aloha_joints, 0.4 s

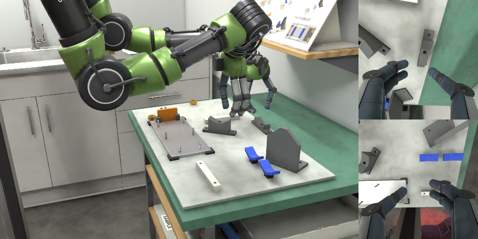R joints -4 12 100 42 -106 105, 524 -116 165, 0 1 -100, 6 -100 -1, 42, tips 0 -30 146, 12 29 147, -12 29 147. L joints -16 26 65 -5 -48 -156, 691 34 94, 6 -19 -98, 100 5 5, 38, tips 0 28 146, 12 -27 147, -12 -27 147. Torso joints 765. Base. Camera 149 -922 487, 26 89 -37, 96 -29 -3
[-0.272, 0.462, 1.139, -0.093, -0.834, -2.722, 0.30, 0.000, 0.028, 0.146, 0.012, -0.027, 0.147, -0.012, -0.027, 0.147, -0.073, 0.207, 1.742, 0.739, -1.850, 1.830, 0.33, 0.000, -0.030, 0.146, 0.012, 0.029, 0.147, -0.012, 0.029, 0.147, 0.765, 0.000, 0.000, 0.000]

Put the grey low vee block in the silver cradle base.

[-0.264, 0.519, 0.999, -0.001, -0.725, -2.851, 0.30, 0.000, 0.028, 0.145, 0.012, -0.027, 0.147, -0.012, -0.027, 0.147, -0.073, 0.207, 1.744, 0.740, -1.850, 1.830, 0.33, 0.000, -0.030, 0.146, 0.012, 0.029, 0.147, -0.012, 0.029, 0.147, 0.765, 0.000, 0.000, 0.000]
